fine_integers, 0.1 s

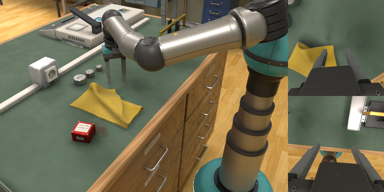R 388 -36 225, 0 0 -100, 0 -100 0, 80. L 477 204 46, 0 0 -100, -70 -72 0, 44. Camera -73 922 602, 42 -70 -57, -86 -51 0
38791,-3583,22470,31410,-3,0,8000,47694,20351,4605,-29115,11776,-26,4398

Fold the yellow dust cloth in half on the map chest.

38787,-3582,22473,31415,0,-11,8000,47749,20254,3305,-29098,11772,-47,4398
